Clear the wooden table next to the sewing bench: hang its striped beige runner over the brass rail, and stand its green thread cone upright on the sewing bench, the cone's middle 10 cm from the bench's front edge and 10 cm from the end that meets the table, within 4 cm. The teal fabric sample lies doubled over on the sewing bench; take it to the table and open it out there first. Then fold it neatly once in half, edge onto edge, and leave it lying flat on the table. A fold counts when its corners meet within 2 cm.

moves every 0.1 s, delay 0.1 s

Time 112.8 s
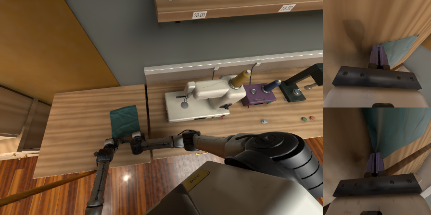C568 R456708284484582555477443579002e543653266 L412708272485582555478443579002e429647168 E466569

Le534514504
Le535513507
L500501500e529509507
hold
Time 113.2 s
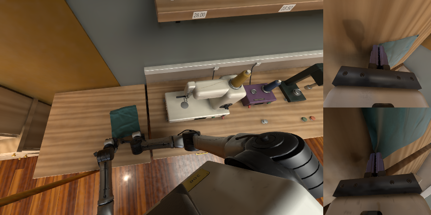C568 R456708284484582555477443579002e543653266 L412708272485582555478443579002e443653170 E466569

hold
L500500500
R500496499 L500497499
R500492499 L500493499
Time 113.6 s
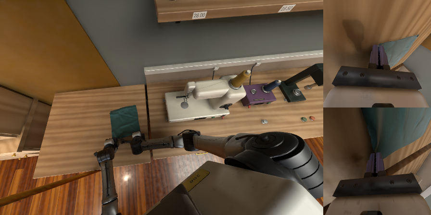C568 R456709284484582555477443579002e543653266 L412708271484582555478443579002e447654171 E466569

R500486498501500500500 L501486498501500500500
R501479497502500500500 L501478497502500501500
R501471494503500501500 L502471494502500501500
R502466493503500501500e504500504 L502465493503500501500e502498486
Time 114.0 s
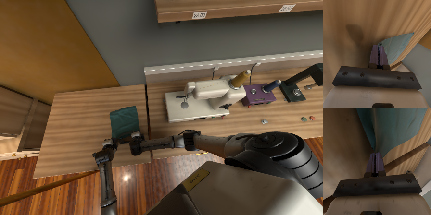C568 R457702283484582556477442578002e544654266 L413702270484581556478442578002e447654168 E466569

R502462491504500501500 L503462491504500501500
R503460489505500501500 L504460489505500501500
R503459486505500501500 L503459486505500501500
R503458485506500501500 L504459485506500501500e500495480
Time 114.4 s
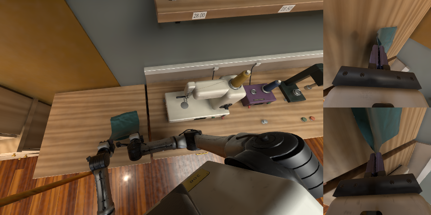C568 R458686279482578560478437575002e546654267 L414686266482578560479437575002e447652160 E466569

R504458486506501501500 L504458486506500502500e502495481
R504459486506501502500e494500491 L505459487506500502500e500494482
R503461487506500502500e496502480 L503461488506500502500e498494485
R502464490506500501500e497503473 L502464490506500501500e498495488
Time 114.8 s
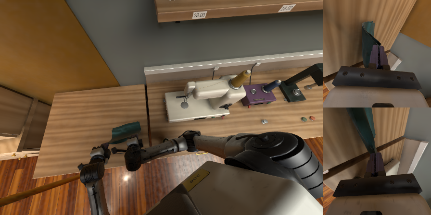C568 R459668273481572566480431570002e544654265 L416668260480572567480430569002e447650152 E466569

R502467493506500501500e496502471 L502468493505500501500e498496491
R501470495506500502500e497501471 L501471496505500502500e497497494
R501475496505500502500e497500474 L501475497505500502500e498498496
R500480497504500501500e497500480 L501480497504500501500e499498497
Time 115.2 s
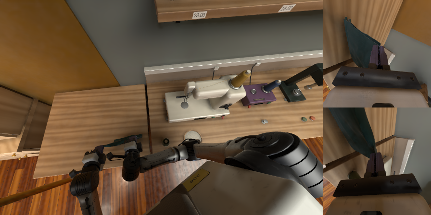C568 R460653269479566572482425564002e543655253 L417653257479566572482425563002e446648148 E466569

R500486499504501500500e497499489 L501487499
R500491500 L501492500502500500500
R500497500501500500500 L500496500
hold
